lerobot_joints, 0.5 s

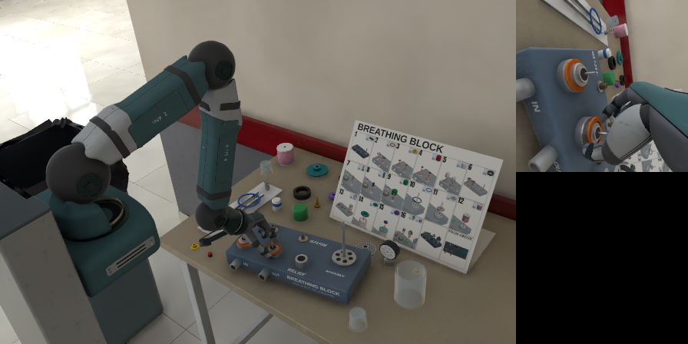R joints 10 65 132 -65 -46, 454 -82 77, 23 -48 -85, 90 43 0, 26, tips 15 17 124, 15 72 126, 6 45 63. Torso joints 840. Base. Camera -282 -839 996, 58 61 -54, 66 -74 -12
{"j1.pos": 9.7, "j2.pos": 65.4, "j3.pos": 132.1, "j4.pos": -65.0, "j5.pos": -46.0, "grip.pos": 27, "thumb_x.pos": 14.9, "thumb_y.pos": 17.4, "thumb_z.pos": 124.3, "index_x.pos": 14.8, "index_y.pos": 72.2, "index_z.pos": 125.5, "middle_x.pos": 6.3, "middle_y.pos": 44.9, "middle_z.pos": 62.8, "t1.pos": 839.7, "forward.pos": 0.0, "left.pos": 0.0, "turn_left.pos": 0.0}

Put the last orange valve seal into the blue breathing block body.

{"j1.pos": 9.6, "j2.pos": 66.5, "j3.pos": 131.3, "j4.pos": -65.4, "j5.pos": -45.9, "grip.pos": 11, "thumb_x.pos": 13.9, "thumb_y.pos": 25.4, "thumb_z.pos": 123.3, "index_x.pos": 16.1, "index_y.pos": 64.9, "index_z.pos": 124.3, "middle_x.pos": 6.3, "middle_y.pos": 45.0, "middle_z.pos": 62.9, "t1.pos": 839.7, "forward.pos": 0.0, "left.pos": 0.0, "turn_left.pos": 0.0}
